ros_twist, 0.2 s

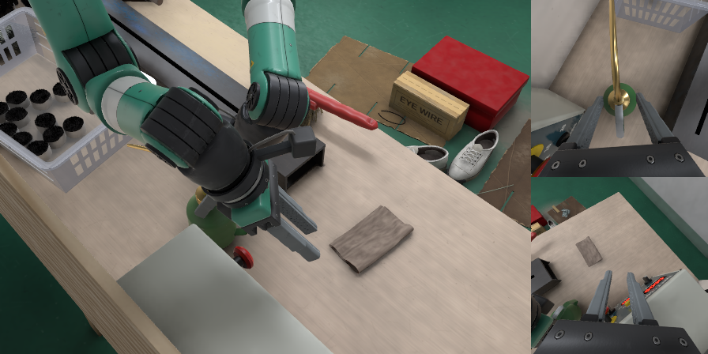R 464 -154 227, 35 40 -85, 75 -66 0, 28. L 254 -144 111, -37 -22 -90, -52 85 0, 60. Base. Camera 717 -462 852, -45 42 -79, 69 72 -1

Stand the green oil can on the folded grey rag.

right_twist: {linear: {x: 0.000, y: 0.000, z: 0.000}, angular: {x: 0.00, y: 0.00, z: 0.00}}
right_gripper: {position: 0.028}
left_twist: {linear: {x: -0.002, y: 0.000, z: 0.000}, angular: {x: 0.01, y: 0.01, z: -0.01}}
left_gripper: {position: 0.025}
cmd_vel: {linear: {x: 0.000, y: 0.000}, angular: {z: 0.00}}
